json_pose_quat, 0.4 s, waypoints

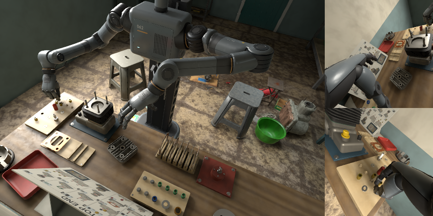R 452 -417 29, -6 6 -100, 91 42 -2, 0, tips 16 36 124, 24 57 126, 6 44 69, -13 41 62. L 503 141 244, 0 0 -100, -83 56 0, 96, tips 16 29 114, 31 -122 114, 6 -122 115, -20 -122 112. Base. Camera 946 400 832, -65 -24 -72, -43 90 9
{"right": {"position": [0.452, -0.417, 0.029], "rotation": [0.041, -0.537, -0.843, -0.012], "gripper": 0.000, "thumb": [0.016, 0.036, 0.124], "index": [0.024, 0.057, 0.126], "middle": [0.006, 0.044, 0.069], "ring": [-0.013, 0.041, 0.062]}, "left": {"position": [0.503, 0.141, 0.244], "rotation": [0.001, -0.470, 0.882, 0.001], "gripper": 0.096, "thumb": [0.016, 0.029, 0.114], "index": [0.031, -0.122, 0.114], "middle": [0.006, -0.122, 0.115], "ring": [-0.020, -0.122, 0.112]}, "base": [0.000, 0.000, 0.000]}

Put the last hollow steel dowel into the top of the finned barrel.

{"right": {"position": [0.453, -0.408, 0.072], "rotation": [0.041, -0.536, -0.843, -0.012], "thumb": [0.018, 0.040, 0.123], "index": [0.024, 0.052, 0.124], "ring": [-0.013, 0.040, 0.062]}, "left": {"rotation": [0.000, -0.473, 0.881, 0.001], "index": [0.031, -0.122, 0.113], "ring": [-0.020, -0.122, 0.111]}, "base": [0.000, 0.000, 0.001]}
